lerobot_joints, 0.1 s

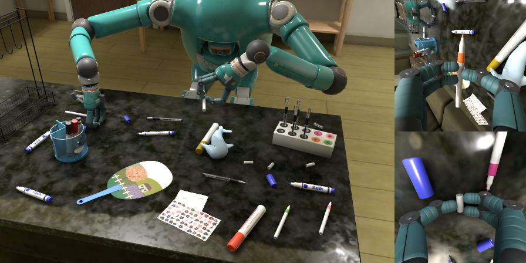R joints 51 83 -13 107 76 -86 -148, 509 -401 449, 0 0 -100, -100 -3 0, 8, tips 0 -13 129, 12 12 130, -12 12 130. L joints 90 58 -30 121 82 -71 -5, 534 11 628, 15 -69 -70, -15 69 -71, 3, tips 0 10 128, 12 -10 130, -12 -10 129. Torso joints 104. Base. Camera 1643 236 1277, -80 -18 -57, -22 98 0
{"right_j1.pos": 51.4, "right_j2.pos": 83.3, "right_j3.pos": -13.3, "right_j4.pos": 107.4, "right_j5.pos": 76.3, "right_j6.pos": -86.3, "right_j7.pos": -148.4, "right_grip.pos": 6, "right_thumb_x.pos": 0.0, "right_thumb_y.pos": -12.9, "right_thumb_z.pos": 129.2, "right_index_x.pos": 11.5, "right_index_y.pos": 11.9, "right_index_z.pos": 130.3, "right_middle_x.pos": -11.5, "right_middle_y.pos": 11.7, "right_middle_z.pos": 130.2, "left_j1.pos": 90.4, "left_j2.pos": 58.4, "left_j3.pos": -30.4, "left_j4.pos": 121.4, "left_j5.pos": 82.1, "left_j6.pos": -71.0, "left_j7.pos": -5.2, "left_grip.pos": 2, "left_thumb_x.pos": 0.0, "left_thumb_y.pos": 10.1, "left_thumb_z.pos": 128.3, "left_index_x.pos": 11.5, "left_index_y.pos": -9.6, "left_index_z.pos": 129.7, "left_middle_x.pos": -11.5, "left_middle_y.pos": -9.8, "left_middle_z.pos": 129.4, "t1.pos": 104.4, "forward.pos": 0.0, "left.pos": 0.0, "turn_left.pos": 0.0}

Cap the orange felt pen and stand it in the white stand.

{"right_j1.pos": 51.4, "right_j2.pos": 83.0, "right_j3.pos": -13.6, "right_j4.pos": 107.2, "right_j5.pos": 76.0, "right_j6.pos": -86.1, "right_j7.pos": -148.4, "right_grip.pos": 0, "right_thumb_x.pos": 0.0, "right_thumb_y.pos": -0.7, "right_thumb_z.pos": 120.6, "right_index_x.pos": 11.5, "right_index_y.pos": 1.9, "right_index_z.pos": 124.2, "right_middle_x.pos": -11.5, "right_middle_y.pos": 1.6, "right_middle_z.pos": 124.1, "left_j1.pos": 90.5, "left_j2.pos": 58.3, "left_j3.pos": -30.4, "left_j4.pos": 121.4, "left_j5.pos": 82.1, "left_j6.pos": -71.1, "left_j7.pos": -5.2, "left_grip.pos": 0, "left_thumb_x.pos": 0.0, "left_thumb_y.pos": -3.4, "left_thumb_z.pos": 119.5, "left_index_x.pos": 11.5, "left_index_y.pos": 2.2, "left_index_z.pos": 123.0, "left_middle_x.pos": -11.5, "left_middle_y.pos": 1.8, "left_middle_z.pos": 122.7, "t1.pos": 104.2, "forward.pos": -0.2, "left.pos": -0.2, "turn_left.pos": 0.0}
